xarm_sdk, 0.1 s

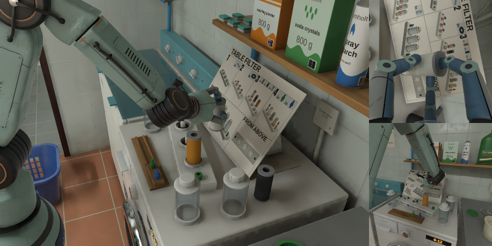R 537 31 198, 75 52 -42, 66 -59 46, 32, tips 0 -27 147, 15 9 143, -24 14 146. Base. Camera 169 -694 659, 29 79 -54, 94 -35 0
arm.set_servo_cartesian([537.0, 30.8, 198.4, 132.4, -51.8, 89.1])
arm.set_gripper_position(193)
arm.move_thumb(0.0, -27.0, 146.9)
arm.move_index(14.8, 9.1, 143.3)
arm.move_middle(-24.4, 13.8, 146.4)
base.move(0.0, 0.0, 0.0)

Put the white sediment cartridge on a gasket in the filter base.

arm.set_servo_cartesian([521.1, 80.7, 186.7, 132.7, -51.9, 89.2])
arm.set_gripper_position(91)
arm.move_thumb(0.0, -10.4, 139.9)
arm.move_index(8.6, 5.5, 139.7)
arm.move_middle(-9.8, -1.6, 137.9)
base.move(-0.1, 0.2, 0.0)
